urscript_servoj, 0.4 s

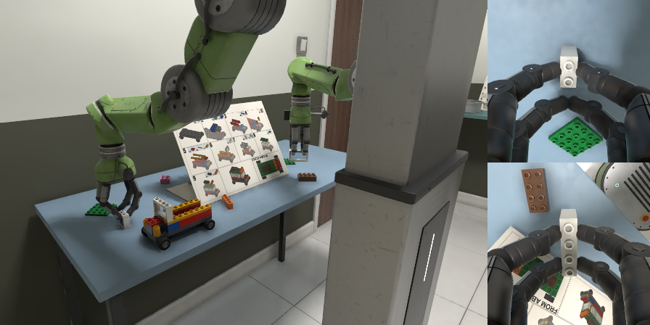R joints 21 -40 45 91 40 -119 -115, 317 -294 127, 0 -1 -100, -69 72 -1, 10, tips 19 -12 146, 18 13 146, -18 13 146, -18 -13 146. L joints 9 -1 23 62 31 -101 -70, 468 262 40, 0 0 -100, 3 100 0, 10, tips 18 13 146, 18 -14 146, -18 -6 144, -18 6 143. Torso joints 834. Base. Camera -284 539 413, 69 -66 -31, -69 -72 0
servoj([0.3752, -0.6942, 0.7941, 1.5948, 0.6938, -2.0811, -2.0028]) # right
rq_move(236) # right
set_thumb([0.019, -0.012, 0.146]) # right
set_index([0.018, 0.013, 0.146]) # right
set_middle([-0.018, 0.013, 0.146]) # right
set_ring([-0.018, -0.013, 0.146]) # right
servoj([0.1644, -0.0215, 0.4088, 1.0793, 0.5489, -1.7681, -1.2196]) # left
rq_move(234) # left
set_thumb([0.018, 0.013, 0.146]) # left
set_index([0.018, -0.014, 0.146]) # left
set_middle([-0.018, -0.006, 0.144]) # left
set_ring([-0.018, 0.006, 0.143]) # left
set_torso([0.834])
set_base([0.000, 0.000, 0.0000])

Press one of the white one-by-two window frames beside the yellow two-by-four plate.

rq_move(255) # right
set_thumb([0.019, 0.005, 0.138]) # right
set_index([0.018, -0.010, 0.135]) # right
set_middle([-0.018, -0.008, 0.136]) # right
set_ring([-0.018, 0.007, 0.136]) # right
servoj([0.1634, -0.0324, 0.4249, 1.0927, 0.5603, -1.7932, -1.2072]) # left
rq_move(255) # left
set_thumb([0.018, 0.004, 0.142]) # left
set_index([0.017, 0.001, 0.140]) # left
set_middle([-0.018, 0.000, 0.140]) # left
set_ring([-0.018, 0.000, 0.140]) # left
set_base([0.000, 0.000, 0.0001])
